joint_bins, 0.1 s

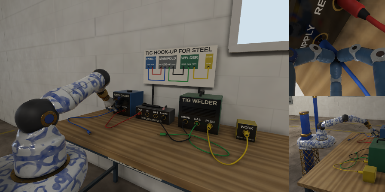R joints 2 67 51 64 -92 51 -104, 779 196 910, 65 -9 -76, -75 12 -65, 8, tips 0 -13 130, 8 4 134, -12 5 133. Torso joints 517. Base. Camera -220 -471 1216, 92 37 -15, 38 -93 2

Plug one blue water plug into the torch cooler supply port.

127 131 128 121 130 128 123 0 128 128 128 128 128 128 128 128 128 128 128 128 128
